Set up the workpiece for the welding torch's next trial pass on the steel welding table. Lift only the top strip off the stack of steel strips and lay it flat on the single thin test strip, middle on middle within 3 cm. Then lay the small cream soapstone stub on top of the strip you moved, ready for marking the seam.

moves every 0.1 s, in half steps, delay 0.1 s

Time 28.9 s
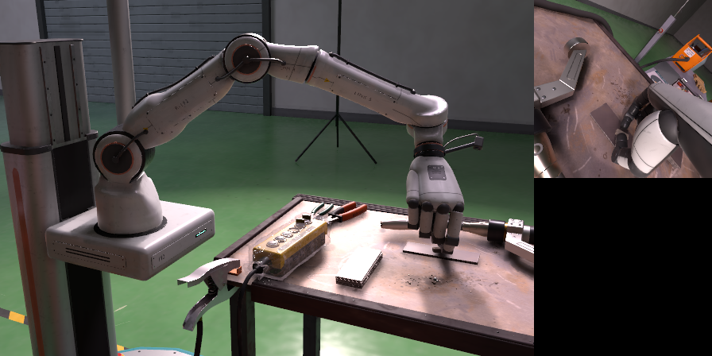C516 R589616516500600500492500400003t525548655i526582657m509563590r486561580l469559573e489519554

R497434506t500494500i499507500m500500509r500499505l502497505
R500410514i499503500m500501507r500499503l501498504
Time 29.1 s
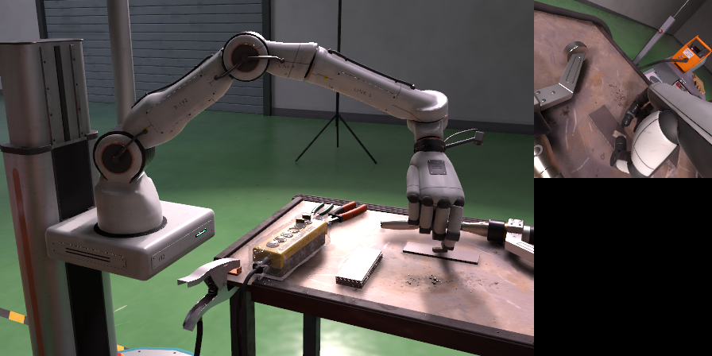C516 R589613516500600500492500400013t524541655i525590656m509561598r486558585l469557578e488518554

R501402533500498500500t500500499r500500503l501498504
R502410549m500500503r500500503
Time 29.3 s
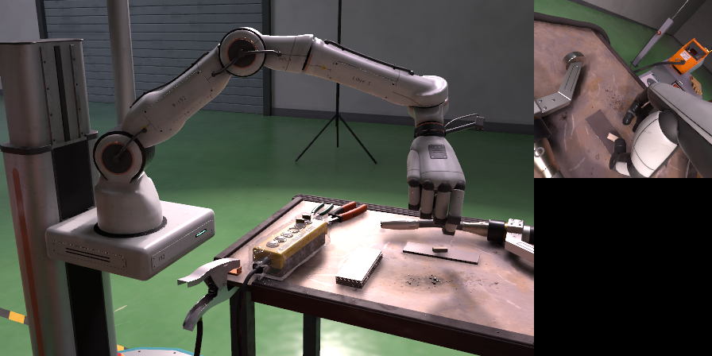C516 R589603517501600500492500400017t524539655i524593657m509562602r486558587l470555580e486515554

R502430553r500500503l500500502
R501452543r499500503l500501502
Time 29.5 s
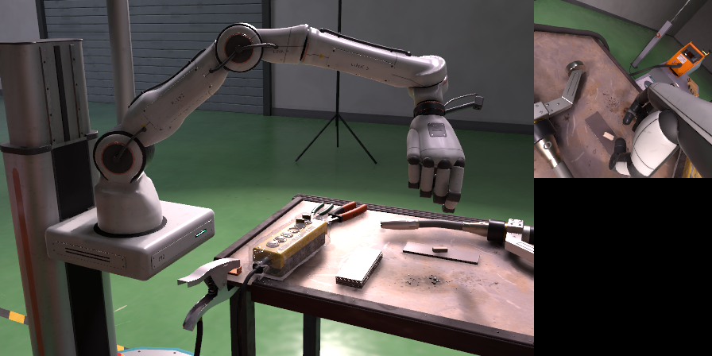C516 R590593522501600500492500400017t524539654i524593657m509562604r486558589l470555582e484514557

R499478522r499500503
Rr500500503
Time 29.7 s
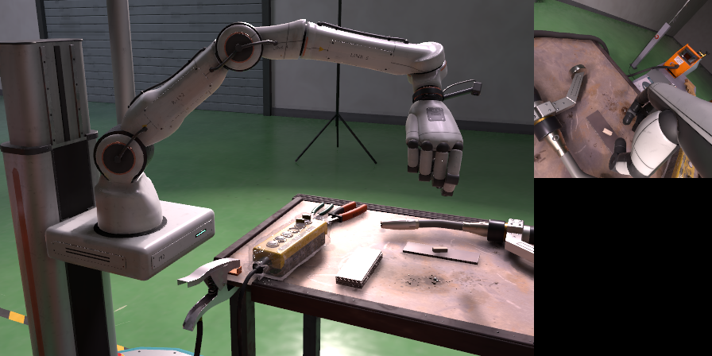C516 R590588527501600500492500400017t524539654i524593657m509562605r486558591l470555584e484513558

hold
R498498500
